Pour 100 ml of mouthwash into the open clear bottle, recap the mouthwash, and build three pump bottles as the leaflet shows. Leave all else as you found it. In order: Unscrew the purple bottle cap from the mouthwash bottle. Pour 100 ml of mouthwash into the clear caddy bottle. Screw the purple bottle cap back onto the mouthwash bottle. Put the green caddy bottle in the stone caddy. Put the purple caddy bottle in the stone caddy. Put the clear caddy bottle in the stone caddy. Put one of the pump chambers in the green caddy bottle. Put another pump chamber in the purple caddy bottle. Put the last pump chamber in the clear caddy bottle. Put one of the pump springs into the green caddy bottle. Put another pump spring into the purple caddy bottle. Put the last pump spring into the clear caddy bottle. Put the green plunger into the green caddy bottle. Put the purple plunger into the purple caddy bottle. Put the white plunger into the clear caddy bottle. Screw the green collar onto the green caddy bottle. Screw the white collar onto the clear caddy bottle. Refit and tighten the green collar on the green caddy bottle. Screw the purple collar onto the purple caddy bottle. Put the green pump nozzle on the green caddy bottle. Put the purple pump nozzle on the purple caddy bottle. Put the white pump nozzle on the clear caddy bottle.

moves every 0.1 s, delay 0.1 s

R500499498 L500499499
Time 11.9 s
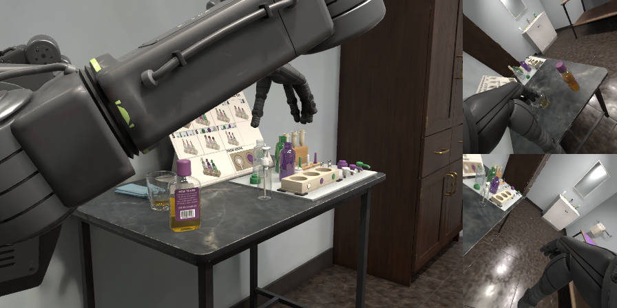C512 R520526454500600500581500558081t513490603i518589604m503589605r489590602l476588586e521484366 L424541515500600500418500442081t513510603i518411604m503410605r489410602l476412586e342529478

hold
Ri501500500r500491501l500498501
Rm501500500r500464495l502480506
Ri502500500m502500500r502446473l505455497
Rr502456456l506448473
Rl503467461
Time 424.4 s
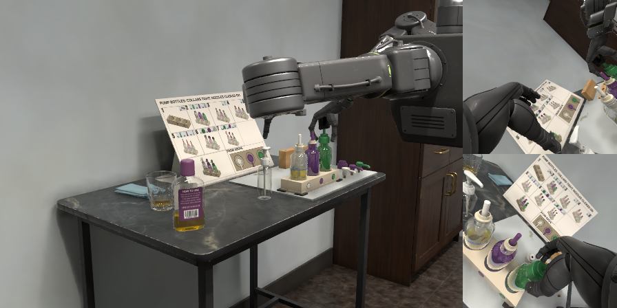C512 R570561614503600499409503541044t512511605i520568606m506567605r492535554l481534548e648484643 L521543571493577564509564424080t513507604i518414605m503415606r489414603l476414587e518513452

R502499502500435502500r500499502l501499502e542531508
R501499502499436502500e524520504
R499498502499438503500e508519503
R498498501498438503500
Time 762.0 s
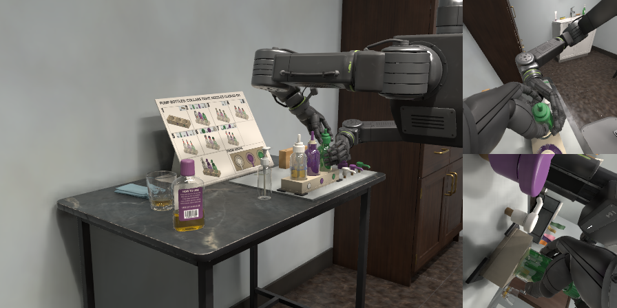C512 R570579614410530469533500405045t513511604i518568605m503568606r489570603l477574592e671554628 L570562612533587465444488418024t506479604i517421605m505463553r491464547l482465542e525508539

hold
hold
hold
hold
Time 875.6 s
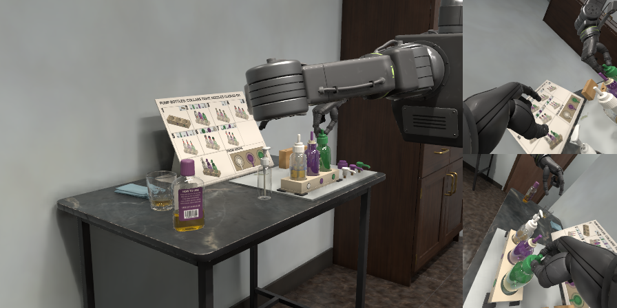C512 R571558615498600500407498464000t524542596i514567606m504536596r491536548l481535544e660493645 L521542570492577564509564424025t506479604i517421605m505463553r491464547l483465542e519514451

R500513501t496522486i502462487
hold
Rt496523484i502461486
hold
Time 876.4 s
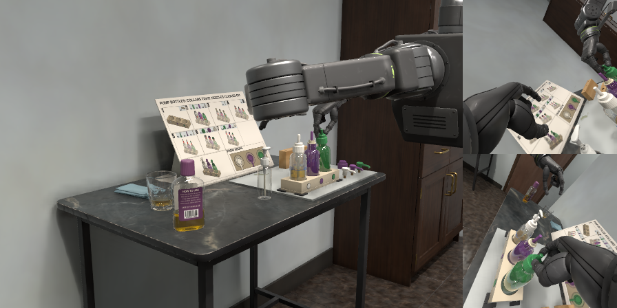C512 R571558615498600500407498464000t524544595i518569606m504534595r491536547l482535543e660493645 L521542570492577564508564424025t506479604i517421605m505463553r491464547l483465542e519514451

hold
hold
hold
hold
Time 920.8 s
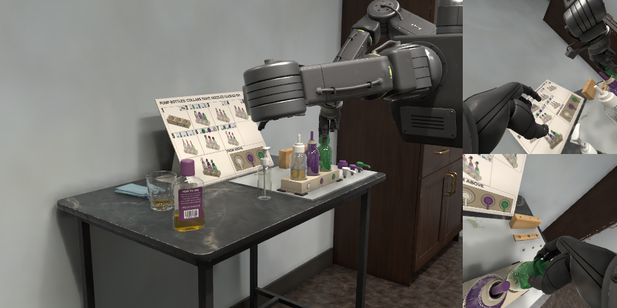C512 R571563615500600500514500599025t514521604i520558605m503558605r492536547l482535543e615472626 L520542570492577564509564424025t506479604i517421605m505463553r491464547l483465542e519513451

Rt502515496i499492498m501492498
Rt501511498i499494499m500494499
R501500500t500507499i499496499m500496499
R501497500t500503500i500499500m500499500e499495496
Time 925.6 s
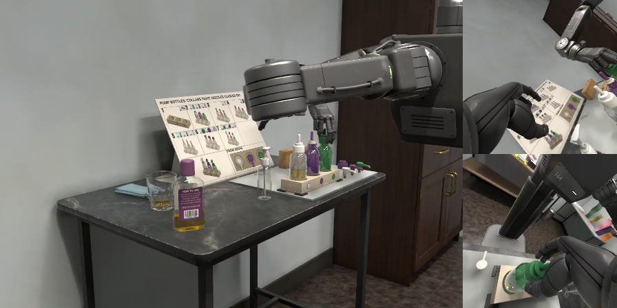C512 R571562614500600499540500408043t513511604i520567606m505567605r491534555l482533550e627492640 L520542570492577564509564424025t506479604i517421605m505463553r491464547l483465542e519513451

hold
hold
R502499501500499500500
hold
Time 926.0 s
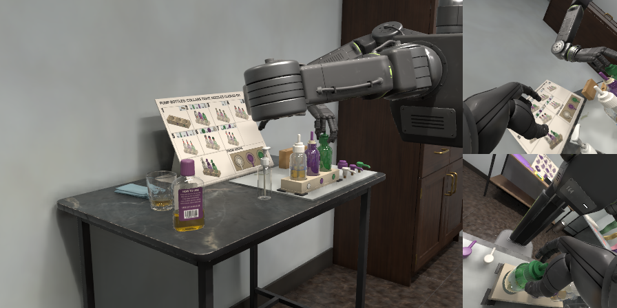C512 R571561615500600500548500412043t513511604i520567606m505567605r491534555l482533550e624488638 L520542570492577564509564424025t506479604i517421605m505463553r491464547l483465542e519513451

hold
hold
hold
hold
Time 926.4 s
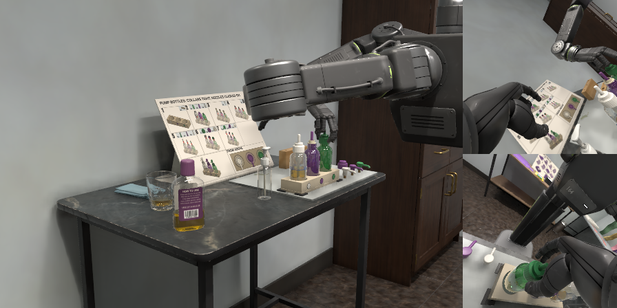C512 R571561615500600500548500412043t513511604i520567606m505567605r491534555l482533550e624488638 L520542570492577564509564424025t506479604i517421605m505463553r491464547l483465542e519513451

hold
hold
hold
hold
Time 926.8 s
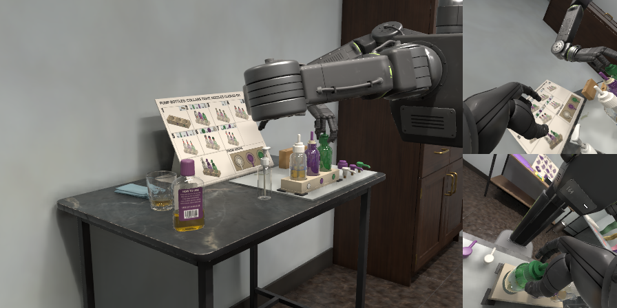C512 R571561615500600500548500412043t513511604i520567606m505567605r491534555l482533550e624488638 L520542570492577564509564424025t506479604i517421605m505463553r491464547l483465542e519513451

hold
hold
hold
hold
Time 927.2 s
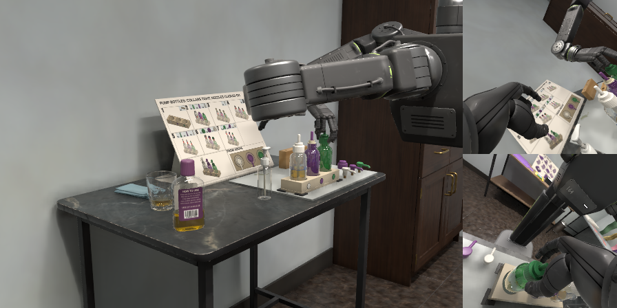C512 R571561615500600500548500412043t513511604i520567606m505567605r491534555l482533550e624488638 L520542570492577564509564424025t506479604i517421605m505463553r491464547l483465542e519513451

hold
hold
hold
hold
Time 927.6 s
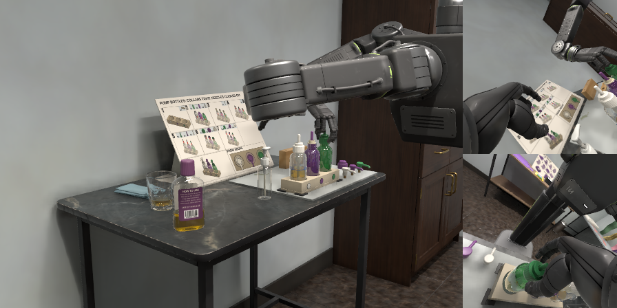C512 R571561615500600500548500412043t513511604i520567606m505567605r491534555l482533550e624488638 L520542570492577564509564424025t506479604i517421605m505463553r491464547l483465542e519513451

Rt500503500i500497500m500498500
R501500501t500508500i500495500m500495500
Rt500510500i500495500m500495500
Rt500505500i500494500m500495500
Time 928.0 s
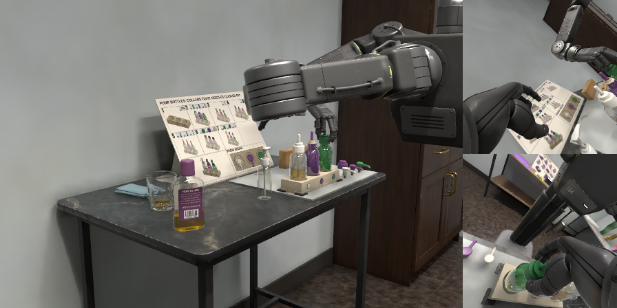C512 R571561615500600500548500412033t513517605i520563606m505563605r491534555l482533550e624488638 L520542570492577564509564424025t506479604i517421605m505463553r491464547l483465542e519513451

Rt500504500i500494500m500495500
R502501499t501509498i499494499m500495499
R502503499t503531488i498485495m499486494r500500498l500500499
R502505500500501500500t506546473i497477490m499478489l500500498
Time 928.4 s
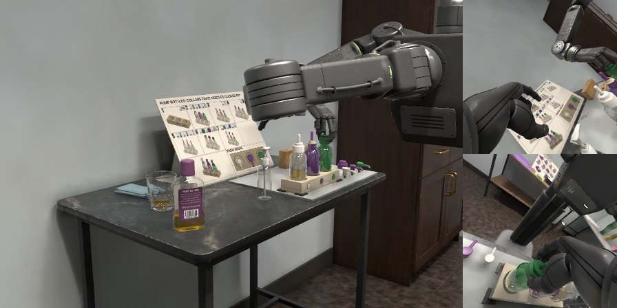C512 R571562615500600500548500412026t513520604i520559605m505559605r491534555l482533549e624488638 L520542570492577564509564424025t506479604i517421605m505463553r491464547l483465542e519513451

R501505500500511500500t506545473i497477490r500500497e505501502
R501504500500524500500t506544474i496475491m500477490l501500498e515504507
R501504500501541500500t506541478i496477492m499479491r500500498l501501498e537516516
R501504500500556501500t506536483i498481494m498482493r500500498e553527521
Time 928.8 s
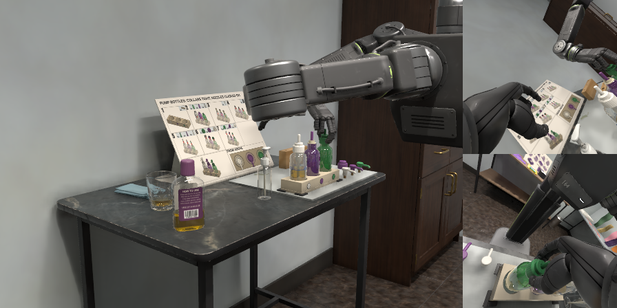C512 R571562615501600500529500404025t511521604i518558605m508559605r491534552l482533547e628489640 L520542570492577564509564424025t506479604i517421605m505463553r491464547l483465542e519513451

R501505501500566501500t506530488i500486496m496486495r500500498l500500498e562524519
R501504501500571501500t505522493i500490498m500490497r500500498l500500498
R500504501499573501500t504516496i500494499m500493499r500500498e555502506
R500504501499573501500t503512497i499495499m500496499r500501498l500500498e548496502
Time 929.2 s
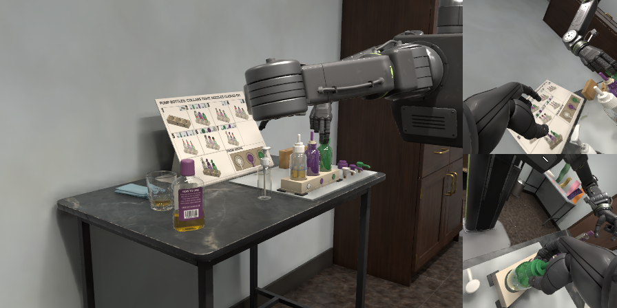C512 R571562615501600502457502410026t512520604i520558605m505559605r492534550l482534545e647493645 L520542570492577564509564424025t506479604i517421605m505463553r491464547l483465542e519513451

R500504500499567502500t502510498i499496499r500501498l500501498e534486498
R501504500499559502500m500496499e519479495
R501503499499553502500t502518495i499490498m500492498r500501499l500501500e511483496
R501503498498551502500t504533487i498483495m500485495r500501500
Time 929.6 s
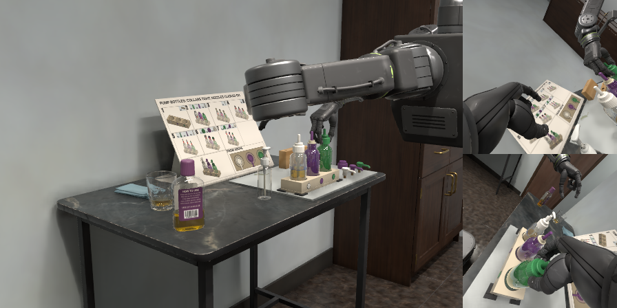C512 R571563615502600502409502459026t513520604i520559605m505559604r492535548l482535543e656488644 L520542570492577564509564424025t506479604i517421605m505463553r491464547l483465542e519513451

R500502498499552502500t507546472i496475490m499477489
R500502500500556502500t508547470i496474489m499476488
R499502501500563503500t509545472i497474490m499477489r500500499e481516504
R499502502501569503500t507543476i502474491m501479491
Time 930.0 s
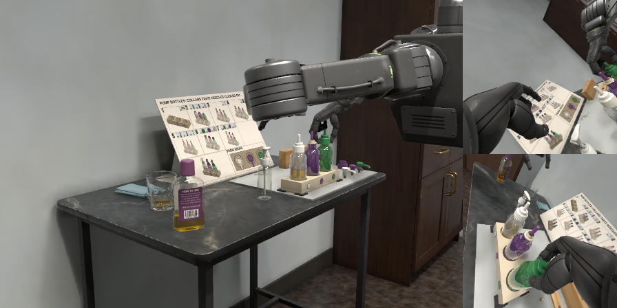C512 R571563615503600500402503517024t515522604i514560605m502558604r492536548l482535543e655491645 L520542570492577564509564424025t506479604i517421605m505463553r491464547l483465542e519513451

R499502501501572503500t503539479i503476492m503481492e444499496
R500501500501563502500t500535483i499479493m502483493r500501499l500500499e440487490
R500501500502542502500t502529488i494485495m499486495
Rt504521494i496489497m499489497
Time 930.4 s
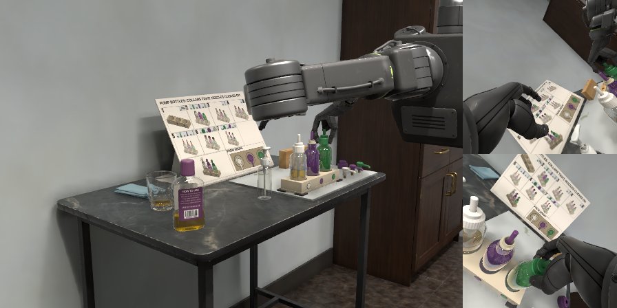C512 R571563615500600499435501576024t510522604i521558605m505559605r492536547l481535543e640489643 L520542570492577564509564424025t506479604i517421605m505463553r491464547l483465542e519514451

R501502501t505514496i498492498m500493498
Rt505510498i498494499m500495499
Rt504509498i499496499m500496499
Rt504511498i499495499
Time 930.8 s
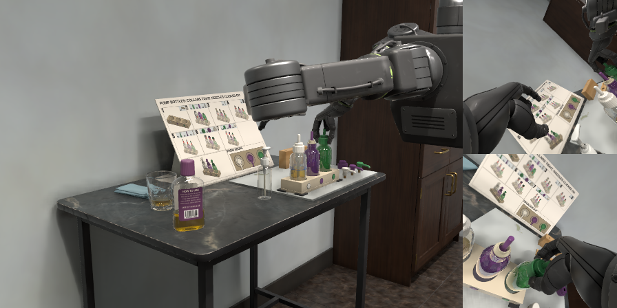C512 R571563615500600500440500580027t512520604i520559605m505559605r492537547l481535542e637488642 L520542570492577564509564424025t506479604i517421605m505463553r491464547l483465542e519513451

Rt504519495i498491498m500492498r500499501l501500501
Rt505531488i498484495m500486495
Rt507542478i497477492m499479491
Rm499480491
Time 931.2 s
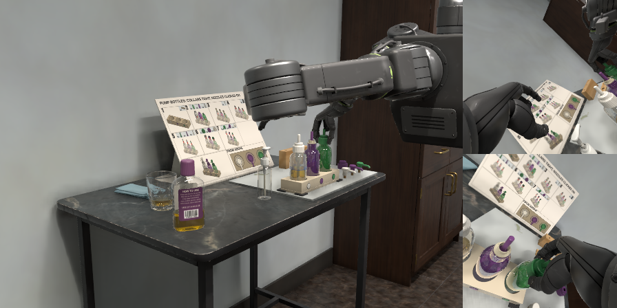C512 R571563615500600500440500580025t512521604i521558605m504558605r492536548l482535543e637488642 L520542570492577564509564424025t506479604i517421605m505463553r491464547l483465542e519513451

Rt506539481i496479493m500481492
R501499500t503521493i498489497m501491497e499495499
R501495500t500499500i501500500m501500500e499490497
R501493500500497500500i501501500m500501500e502489497
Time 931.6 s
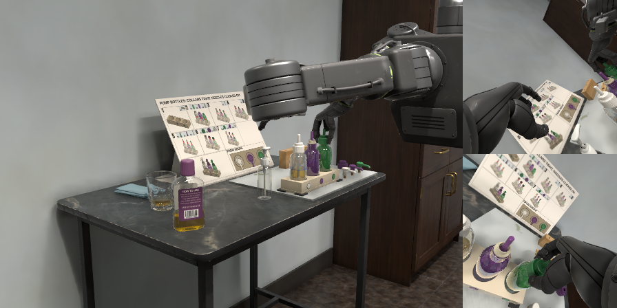C512 R571563615500600500440500580026t513520604i521559605m504559605r492536548l482535543e637487642 L520542570492577564509564424025t506479604i517421605m505463553r491464547l483465542e519513451

R501494500500491500500t500499500i500502500m500502500e508491499
R501496500500478500500t500499500i500502500m500502500
R502498500500461500500t500498500i500502500m500503500e539511508
R502499500500447500500t500493500i499506500m501506500r500499502l500499501e552521510
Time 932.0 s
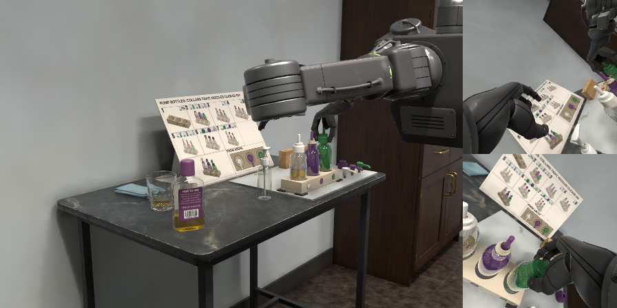C512 R571562615500600500426500567031t512518604i522561605m504562605r492536548l482535543e642486642 L520542570492577564509564424025t506479604i517421605m505463553r491464547l483465542e519513451

R502500500500439500500t500494500r500499504l501498503e555525509
R502500501500436500500r500499503l500499504e546522505
R501499500499437501500r500498503l500499503
R500498500499439502500r500498503e518507501
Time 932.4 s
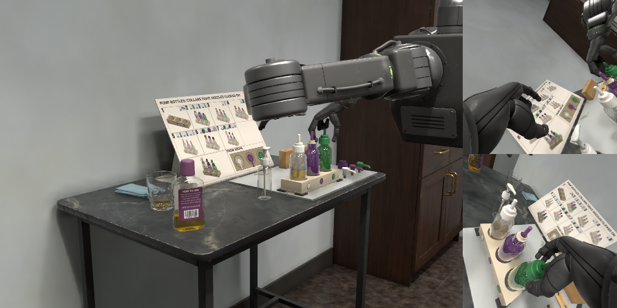C512 R572562615503600500400503505042t512512604i520567605m505567605r492534552l482533547e657492645 L520542570492577564509564424025t506479604i517421605m505463553r491464547l483465542e519513451

R499497501499441503500l500500501e506514502
R498497501499442503500l500500501
R499498500498440502500r500501501l500500501
R500498499498437501500l500500501
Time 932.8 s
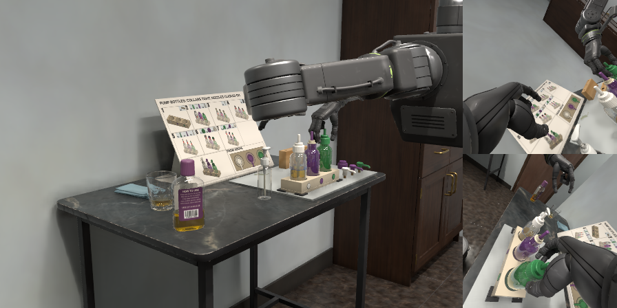C512 R571562615502600502418503443042t512512604i520567605m505567605r492533554l482533548e658497646 L520542570492577564509564424025t506479604i517421605m505463553r491464547l483465542e519513451

R500499498498434501500r500501501l500500501
R501499497498433501500l500500502e454512499
R501499497498433500500
R501498498498437500500r500500501e445494492
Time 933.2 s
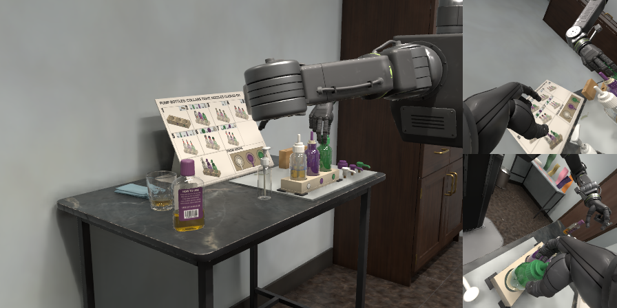C512 R571562615500600501476501403042t512512604i520567605m505567605r492534555l482533550e645502646 L520542570492577564509564424025t506479604i517421605m505463553r491464547l483465542e519514451

R500498499499454500500
R500498499499474500500
R501499499500489499500
hold
